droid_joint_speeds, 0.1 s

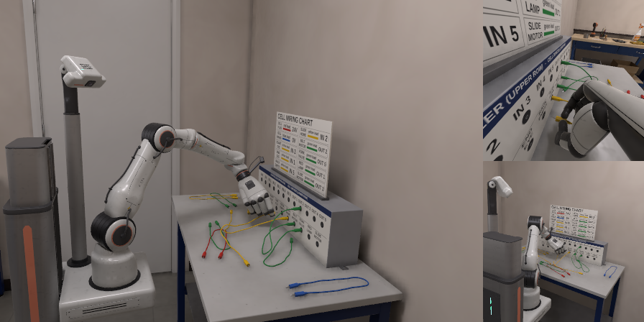R joints -25 25 89 -74 88 125, 702 85 48, 48 -8 -87, -16 -99 0, 0, tips 24 52 155, 26 77 157, 9 64 89, -15 61 80, -31 59 73. Torso joints 284. Base. Camera 37 -1193 573, 37 91 -20, 93 -37 4

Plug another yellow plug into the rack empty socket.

[0.07, 0.20, -0.40, 0.09, 0.37, -0.59, 1.00, 0.000, 0.000, 0.000, 0.000, 0.000, 0.000, 0.000, 0.000, 0.000, 0.000, 0.000, 0.000, 0.000, 0.000, 0.000, 0.000, 0.000, 0.000, 0.00]
